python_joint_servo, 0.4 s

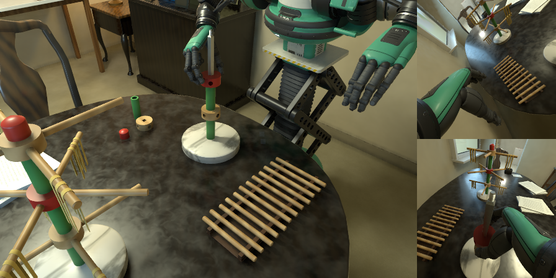R joints 112 31 -102 107 62 -48 98, 528 73 251, -1 50 -87, 100 6 3, 67, tips 14 4 124, 24 85 126, 5 86 126, -10 42 58, -22 41 52. L joints 64 113 -44 119 100 -60 13, 411 444 313, 0 0 -100, -100 0 0, 96, tips 15 12 123, 21 -106 124, 4 -106 125, -13 -107 122, -28 -104 102. Torso joints 229. Base. Camera 1019 674 627, -50 -61 -61, -78 63 0
right.servo_j([1.957, 0.548, -1.781, 1.876, 1.089, -0.838, 1.707])
right.gripper.move(0.067)
right.move_thumb(0.014, 0.004, 0.124)
right.move_index(0.024, 0.085, 0.126)
right.move_middle(0.005, 0.086, 0.126)
right.move_ring(-0.010, 0.042, 0.058)
right.move_little(-0.022, 0.041, 0.052)
left.servo_j([1.124, 1.976, -0.764, 2.071, 1.748, -1.052, 0.236])
left.gripper.move(0.096)
left.move_thumb(0.015, 0.012, 0.123)
left.move_index(0.021, -0.106, 0.124)
left.move_middle(0.004, -0.106, 0.125)
left.move_ring(-0.013, -0.107, 0.122)
left.move_little(-0.028, -0.104, 0.102)
torso.move(0.229)
base.move(0.000, 0.000, 0.000)

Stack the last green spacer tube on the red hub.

right.servo_j([1.992, 0.596, -1.752, 1.894, 1.166, -0.859, 1.642])
right.gripper.move(0.056)
right.move_thumb(0.015, 0.013, 0.124)
right.move_index(0.024, 0.081, 0.125)
right.move_middle(0.006, 0.080, 0.125)
right.move_ring(-0.010, 0.040, 0.067)
right.move_little(-0.021, 0.039, 0.060)
